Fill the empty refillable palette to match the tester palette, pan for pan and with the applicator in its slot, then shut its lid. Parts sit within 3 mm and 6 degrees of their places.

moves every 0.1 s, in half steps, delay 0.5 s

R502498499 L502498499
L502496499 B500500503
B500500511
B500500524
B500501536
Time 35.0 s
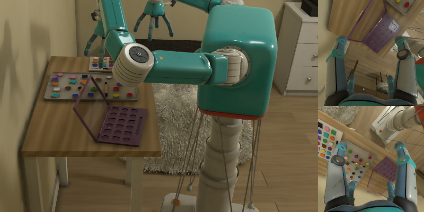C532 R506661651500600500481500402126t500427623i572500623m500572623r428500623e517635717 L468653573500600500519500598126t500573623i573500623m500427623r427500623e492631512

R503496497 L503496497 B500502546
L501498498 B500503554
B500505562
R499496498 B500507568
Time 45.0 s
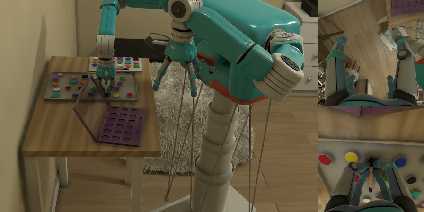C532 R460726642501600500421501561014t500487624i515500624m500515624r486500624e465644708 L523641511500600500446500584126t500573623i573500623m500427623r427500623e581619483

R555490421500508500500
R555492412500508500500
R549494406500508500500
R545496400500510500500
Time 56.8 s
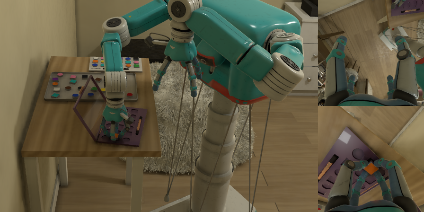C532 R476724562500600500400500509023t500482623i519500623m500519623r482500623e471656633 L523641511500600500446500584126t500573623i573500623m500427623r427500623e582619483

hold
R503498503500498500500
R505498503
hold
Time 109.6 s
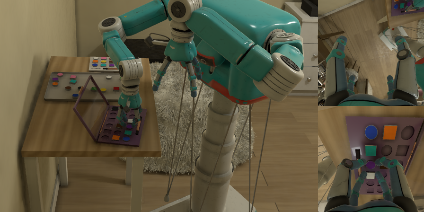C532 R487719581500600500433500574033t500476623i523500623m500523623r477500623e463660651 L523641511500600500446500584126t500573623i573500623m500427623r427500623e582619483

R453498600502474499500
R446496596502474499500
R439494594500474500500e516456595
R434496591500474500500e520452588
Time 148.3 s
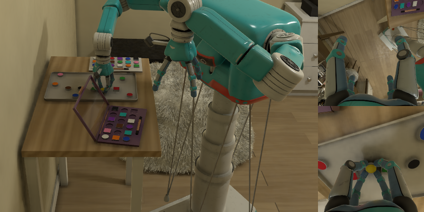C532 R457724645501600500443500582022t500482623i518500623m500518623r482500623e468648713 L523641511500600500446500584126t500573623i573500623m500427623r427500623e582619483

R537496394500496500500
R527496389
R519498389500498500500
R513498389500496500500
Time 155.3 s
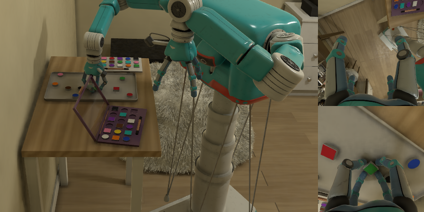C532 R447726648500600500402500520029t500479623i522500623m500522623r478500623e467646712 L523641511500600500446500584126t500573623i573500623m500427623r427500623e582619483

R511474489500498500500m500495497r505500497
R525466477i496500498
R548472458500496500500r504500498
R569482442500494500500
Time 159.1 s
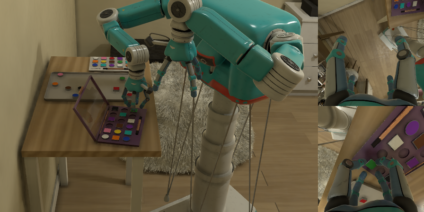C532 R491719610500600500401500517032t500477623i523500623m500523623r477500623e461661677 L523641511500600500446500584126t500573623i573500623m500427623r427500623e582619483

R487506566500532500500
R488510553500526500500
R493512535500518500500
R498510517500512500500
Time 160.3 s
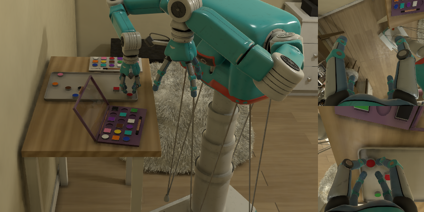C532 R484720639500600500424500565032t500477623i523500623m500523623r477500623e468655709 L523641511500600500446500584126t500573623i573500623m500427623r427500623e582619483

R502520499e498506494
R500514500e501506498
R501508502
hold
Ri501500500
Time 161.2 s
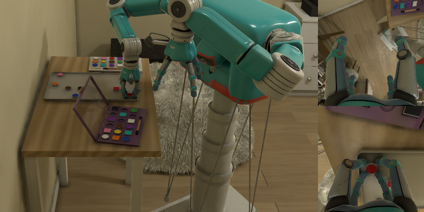C532 R485726639500600500424500565032t500477623i523500623m500523623r477500623e468657708 L523641511500600500446500584126t500573623i573500623m500427623r427500623e582619483

Ri495500500
Rt500506500i495500500m500495500r505500500
R501498502t500501500i495500500m500499500r505500500
R501492502t500502499i497500499m500497499r502500499
R500486500t500504498i495500498m500495498r504500498
R496474487t500504498
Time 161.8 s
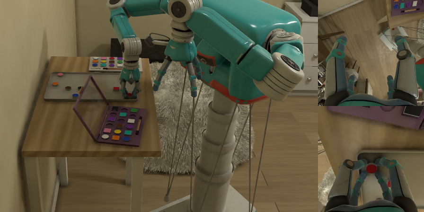C532 R485726639500600500424501565025t500481623i520500623m500520623r480500623e468657708 L523641511500600500446500584126t500573623i573500623m500427623r427500623e582619483

R492466469500502500500m500495498
R483472438500506500500i496500498r504500498
R476482411500508500500
R473490395500508500500
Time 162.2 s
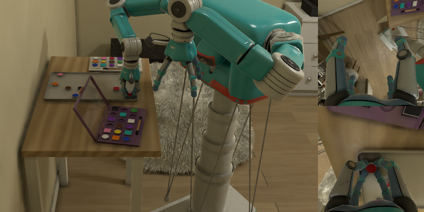C532 R485726639500600500424500565023t500482624i518500624m500519624r482500624e468657708 L523641511500600500446500584126t500573623i573500623m500427623r427500623e582619483

R474492389501510502500
R472494391501510502500
R469496396500508500500
R468500399500508500500
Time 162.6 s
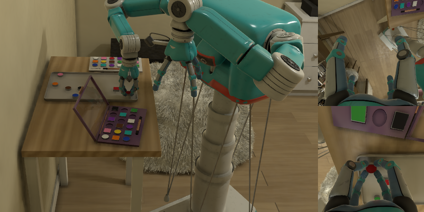C532 R482721629500600500426500567022t500483623i518500624m500519623r482500623e464659697 L523641511500600500446500584126t500573623i573500623m500427623r427500623e582619483

R470502400498510501500e503500406
R477508415498508501500
R482514434499506502500
R487516462
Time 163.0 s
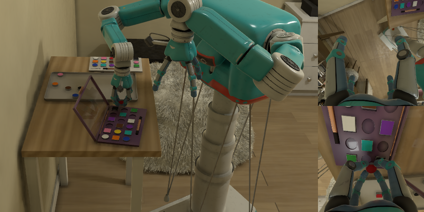C532 R476720606500600500431500572022t500483623i518500623m500519623r482500623e461663674 L523641511500600500446500584126t500573623i573500623m500427623r427500623e582619483

R496512485498502501500
R499508496
R500504500
hold
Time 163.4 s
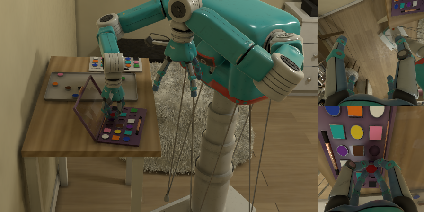C532 R471722586501600501435500576022t500483623i518500623m500519623r482500623e464664656 L523641511500600500446500584126t500573623i573500623m500427623r427500623e582619483

hold
hold
R500498500t500501499i498500499m500498499r502500499
Rt500499500i499500500m500499500r501500500
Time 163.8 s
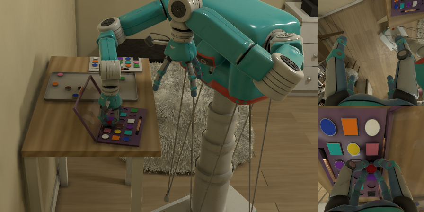C532 R469725582500600500436500577022t500483623i518500623m500519623r482500623e465665654 L523641511500600500446500584126t500573623i573500623m500427623r427500623e581619483

R500496500t500499500i502500500m500502500r498500500
R499494498t500497500i503500500m500503500r497500500
R498492492t500496500i504500500m500504500r496500500
R498492486t500495500i504500500m500504500
R498494486t500497500m500502500
R500494492
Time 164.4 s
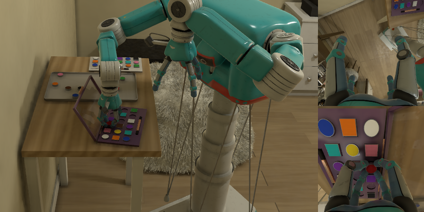C532 R469725582500600500436500577024t500482623i518500623m500519623r482500623e465665654 L523641511500600500446500584126t500573623i573500623m500427623r427500623e581619483

R499488498r499500500
R501482502
R501474510
R503468520
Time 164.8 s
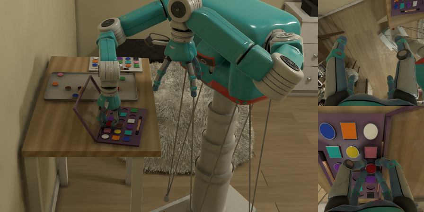C532 R469725580500600500436500577032t500477623i522500623m500523623r478500623e465665652 L523641511500600500446500584126t500573623i573500623m500427623r427500623e582619483

R506468544
R507474571
R508486591e485488587
R511492601e491490596
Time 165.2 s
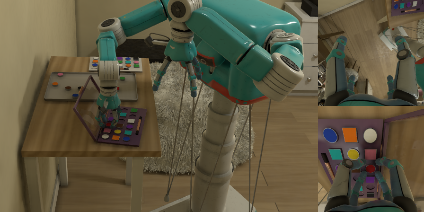C532 R468722579500600500436500577033t500477623i524500624m500523623r477500623e464663652 L523641511500600500446500584126t500573623i573500623m500427623r427500623e582619483

R512498605e499492600
R510498605
R508498606
R508498606
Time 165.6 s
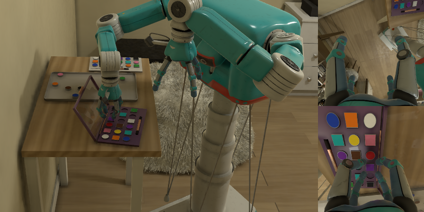C532 R469717591500600500436500577033t500477623i524500624m500523623r477500623e461661666 L523641511500600500446500584126t500573623i573500623m500427623r427500623e582619483

R508498606
R508496606
R509494608
R510494605
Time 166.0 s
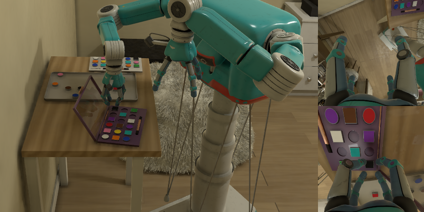C532 R470717610500600499436500577033t500477623i524500624m500523623r477500623e461660682 L523641511500600500446500584126t500573623i573500623m500427623r427500623e582619483

R510496605
R510496603
R509498601
R510502597
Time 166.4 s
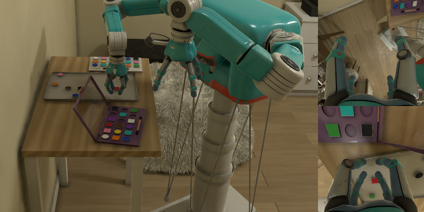C532 R472717636500600499436500577033t500477623i524500624m500523623r477500623e467651710 L523641511500600500446500584126t500573623i573500623m500427623r427500623e582619483

R508506581
R504510561
R502512537
R501510518
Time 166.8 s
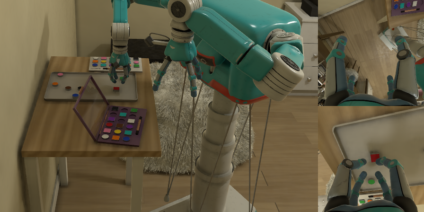C532 R473717658500600500436500577033t500477623i524500624m500523623r477500623e479636728 L523641511500600500446500584126t500573623i573500623m500427623r427500623e582619483

R502504508
R503502503
hold
hold
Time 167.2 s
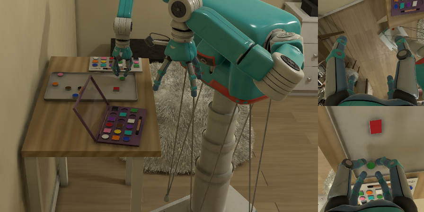C532 R474719674500600500436500577033t500477623i524500624m500523623r477500623e486626734 L523641511500600500446500584126t500573623i573500623m500427623r427500623e582619483

hold
R501506498
R500516494
R501520496
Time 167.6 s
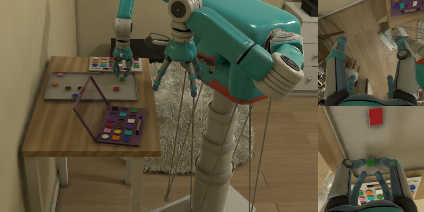C532 R474721675500600500436500577033t500477623i524500624m500523623r477500623e486626734 L523641511500600500446500584126t500573623i573500623m500427623r427500623e582619483

R502520499
R502514501
R502508499
hold
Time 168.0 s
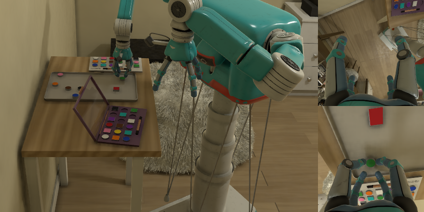C532 R474722675500600500436500577033t500477623i524500624m500523623r477500623e485629734 L523641511500600500446500584126t500573623i573500623m500427623r427500623e582619483

hold
Rt500505500i495500500m500496500r504500500
Rm500495500r505500500
Rt500506500i495500500m500495500r505500500
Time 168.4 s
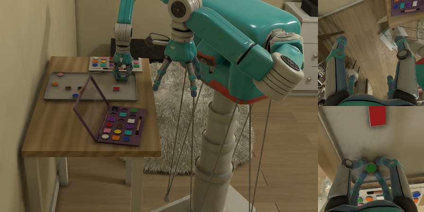C532 R474726675500600500436500577033t500477623i523500623m500523623r477500623e485632734 L523641511500600500446500584126t500573623i573500623m500427623r427500623e582619483

Rt500506500i494500500m500495500r505500500
Rt500506500i495500500m500495500r505500500
R501494502t500502499i498500499m500498499r501500499
R500486500t500504497i495500497m500494497r505500497
R502474485
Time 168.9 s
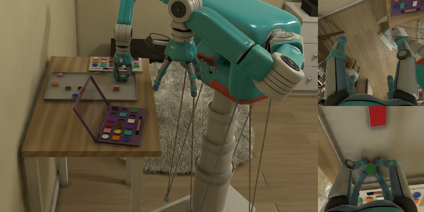C532 R474726674500600500436500577026t500481623i520500623m500520623r480500623e484632734 L523641511500600500446500584126t500573623i573500623m500427623r427500623e582619483

R503468466t500504498r505500498
R505476434m500495498e465536472
R506486409
R508492394
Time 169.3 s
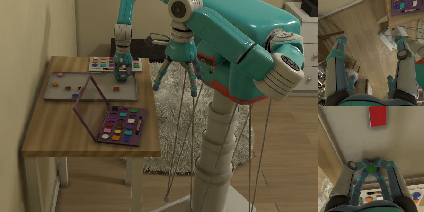C532 R474726675500600500436500577023t500483624i518500624m500519624r481500624e485631734 L523641511500600500446500584126t500573623i573500623m500427623r427500623e582619483

R507494390
R507494388
R506494386
R504494387
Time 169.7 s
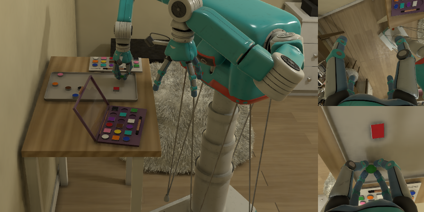C532 R475721664500600500436500577022t500483623i517500623m500518623r482500623e478638728 L523641511500600500446500584126t500573623i573500623m500427623r427500623e582619483

R504494387e466542385
R504494387e473530381
R504494387
R505496389
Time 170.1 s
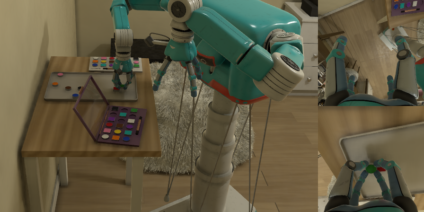C532 R477720640500600500436500577022t500483623i517500623m500518623r482500623e468656708 L523641511500600500446500584126t500573623i573500623m500427623r427500623e582619483

R504500393
R504506410
R504512431
R504516462
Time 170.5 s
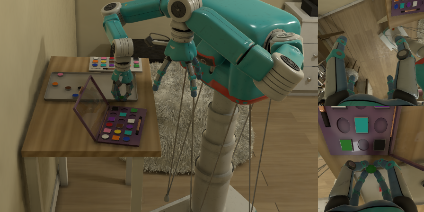C532 R478720615500600500436500577022t500483623i517500623m500518623r482500623e462664683 L523641511500600500446500584126t500573623i573500623m500427623r427500623e582619483

R502514485
R502510499
R502504501
hold
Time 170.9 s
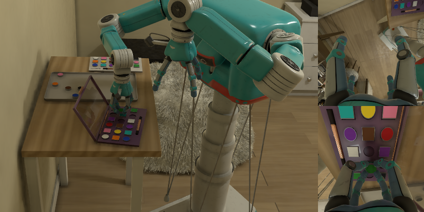C532 R479721594501600500436500577022t500483623i517500623m500518623r482500623e464667664 L523641511500600500446500584126t500573623i573500623m500427623r427500623e582619483

hold
hold
R501498502t500502499i498500499m500497499r502500499
Rt500499500i499500500m500499500r501500500
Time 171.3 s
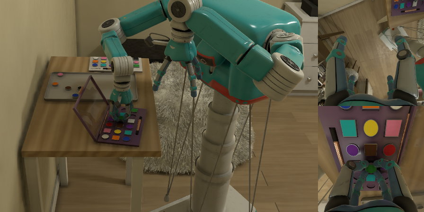C532 R479725591500600500436500577022t500483623i517500623m500518623r482500623e465669662 L523641511500600500446500584126t500573623i573500623m500427623r427500623e582619483

R500496500t500498500i501500500m500502500r498500500
R501494498t500497500i503500500m500503500r497500500
R500492492t500496500i504500500m500504500r496500500
R498492486t500496500i504500500r496500500
R498494486r498500500
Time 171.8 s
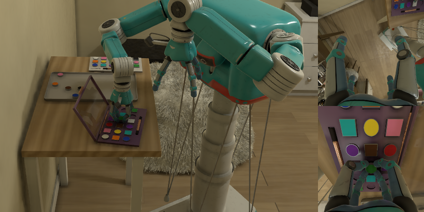C532 R479725591500600500436500577023t500483623i518500623m500519623r481500623e465669662 L523641511500600500446500584126t500573623i573500623m500427623r427500623e582619483

R501494489
R501490498i501500500
R503484503
R501476512
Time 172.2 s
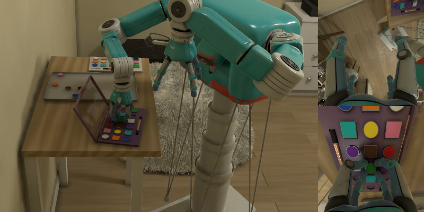C532 R479724589500600500436500577030t500478623i521500623m500522624r478500623e465669660 L523641511500600500446500584126t500573623i573500623m500427623r427500623e582619483

R500470523500498500500
R501470548e486480541
R501474572500496500500
R494482591500494500500
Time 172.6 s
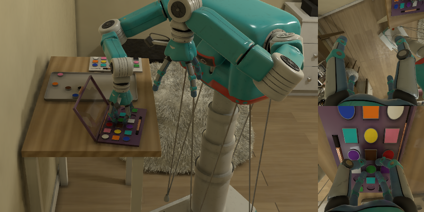C532 R479723588500600500436500577032t500477623i523500623m500523624r477500623e465668659 L523641511500600500446500584126t500573623i573500623m500427623r427500623e582619483

R486492599
R478496601502496499500
R472498603502494499500
R463498599500494500500
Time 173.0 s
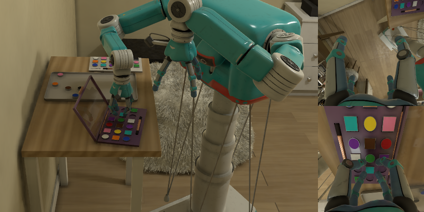C532 R479718598500600500435500576033t500477623i523500623m500523624r477500623e462664668 L523641511500600500446500584126t500573623i573500623m500427623r427500623e582619483

R454496596500494500500e518454597
R444494592500494500500e521448585
R440496585
R431496573500496500500
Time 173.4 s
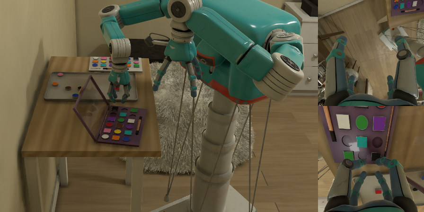C532 R474717619500600500432500573033t500477623i523500623m500523624r477500623e462660690 L523641511500600500446500584126t500573623i573500623m500427623r427500623e582619483

R419496560500494500500
R413496532500494500500
R412496504501496502500
R418500467501496502500
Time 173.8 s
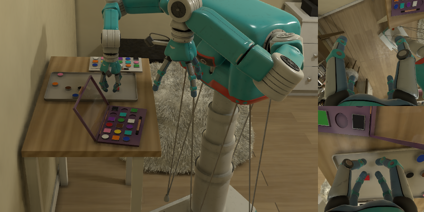C532 R462717638500600500429500571033t500477623i523500623m500523624r477500623e467650710 L523641511500600500446500584126t500573623i573500623m500427623r427500623e582619483

R429502445502494499500
R446506440
R463508450501496502500
R481510470
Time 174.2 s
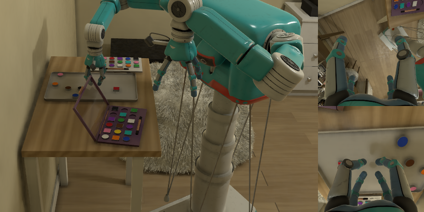C532 R443717645500600500427500568033t500477623i523500623m500523624r477500623e467647712 L523641511500600500446500584126t500573623i573500623m500427623r427500623e582619483

R492506486
R496504495
hold
hold
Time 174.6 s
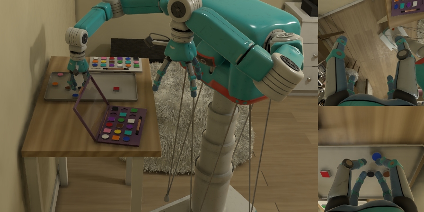C532 R431719633501600500424500565033t500477623i523500623m500523624r477500623e462653698 L523641511500600500446500584126t500573623i573500623m500427623r427500623e582619483

R502498501
hold
hold
R501506502
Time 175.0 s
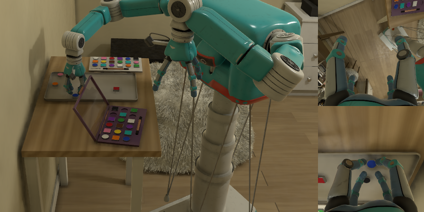C532 R429721631500600500424500565033t500477623i523500623m500523624r477500623e462654695 L523641511500600500446500584126t500573623i573500623m500427623r427500623e582619483

R499514504
R499520504
R499518502
R501512502
R500506500
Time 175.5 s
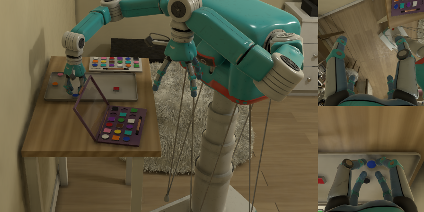C532 R429721631500600500424500565033t500477623i523500623m500523624r477500623e462655695 L523641511500600500446500584126t500573623i573500623m500427623r427500623e582619483

hold
hold
hold
Rt500505500i495500500m500495500r505500500
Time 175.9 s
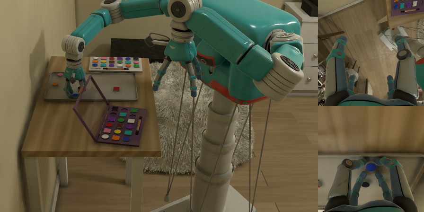C532 R429726632500600500424500565033t500477623i523500623m500523624r477500623e462657695 L523641511500600500446500584126t500573623i573500623m500427623r427500623e582619483

hold
Rt500505500i495500500m500494500r505500500
Rt500505500i495500500m500494500r505500500
R502496501t500502500i495500500m500499500r505500500
R502490501t500503498i496500498m500496498r504500498
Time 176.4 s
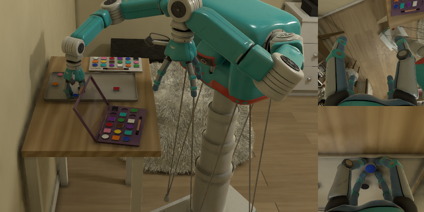C532 R429726632500600500424500565031t500478623i522500623m500522623r478500623e462657694 L523641511500600500446500584126t500573623i573500623m500427623r427500623e582619483

R506480507t500503498i495500497m500494497r505500497e498484509
R508468514
R520468534500502500500i496500498m500495498
R540478553500504500500r504500498
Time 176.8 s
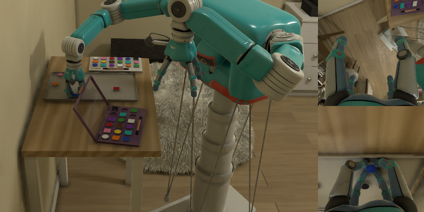C532 R429726632500600500424500565023t500482624i518500624m500519624r482500624e462657694 L523641511500600500446500584126t500573623i573500623m500427623r427500623e582619483

R560488560500506500500
R579494553500506500500
R591496529499506498500
R597494498499506498500
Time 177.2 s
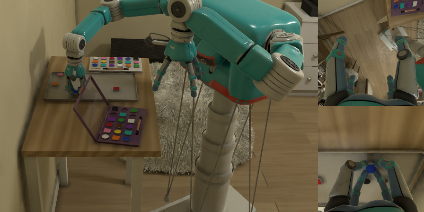C532 R431722635500600500424500565022t500482623i518500623m500518623r482500623e463653699 L523641511500600500446500584126t500573623i573500623m500427623r427500623e582619483

R593494470500506500500
R586496449500506500500e488522472
R575498432500506500500e479534448
R561498419499506498500e476542428
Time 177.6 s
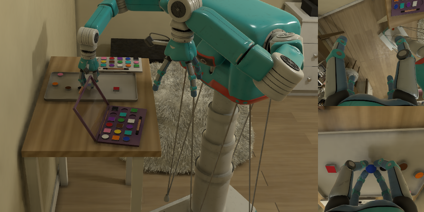C532 R444721646500600500427499568022t500483623i518500623m500518623r482500623e467650710 L523641511500600500446500584126t500573623i573500623m500427623r427500623e582619483

R548498410499506498500
R536498405500506500500
R520498401500506500500
R503498404500506500500
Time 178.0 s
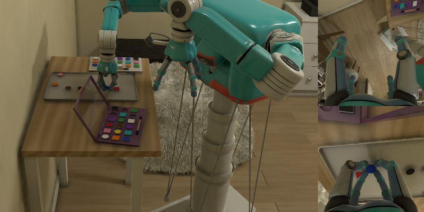C532 R465720636500600500430500572022t500483623i518500623m500518623r482500623e467654708 L523641511500600500446500584126t500573623i573500623m500427623r427500623e582619483

R492502417500506500500
R487510437
R489514460498502501500
R495512483
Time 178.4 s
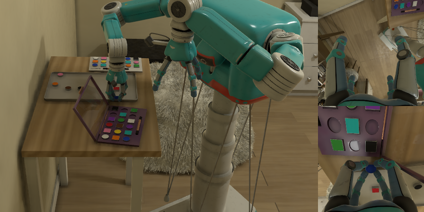C532 R473721616500600500434500575022t500483623i518500623m500518623r482500623e463663688 L523641511500600500446500584126t500573623i573500623m500427623r427500623e582619483

R499508496
R501504502
hold
R502498501
